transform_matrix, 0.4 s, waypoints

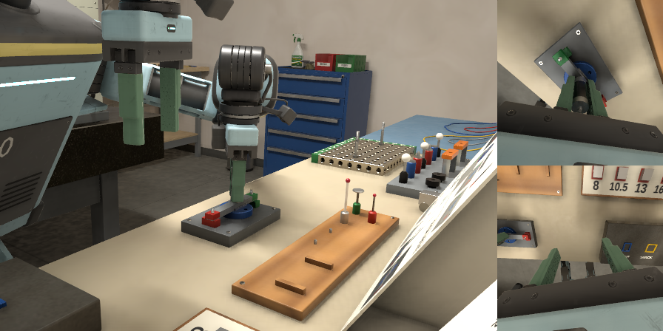R 440 -131 212, 0 0 -100, 0 -100 0, 70. L 455 124 59, -1 -1 -100, 42 -91 0, 20. Camera 696 -588 310, -29 92 -26, 95 31 4
right matrix: 1.000 -0.004 0.003 0.440 -0.004 -1.000 0.003 -0.131 0.003 -0.003 -1.000 0.212; gripper: 0.070
left matrix: 0.908 0.419 -0.014 0.455 0.419 -0.908 -0.006 0.124 -0.015 0.000 -1.000 0.059; gripper: 0.020

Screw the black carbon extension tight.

right matrix: 1.000 -0.004 0.003 0.440 -0.004 -1.000 0.003 -0.130 0.003 -0.003 -1.000 0.212
left matrix: 0.907 0.421 -0.014 0.455 0.421 -0.907 -0.007 0.124 -0.015 0.000 -1.000 0.059; gripper: 0.031
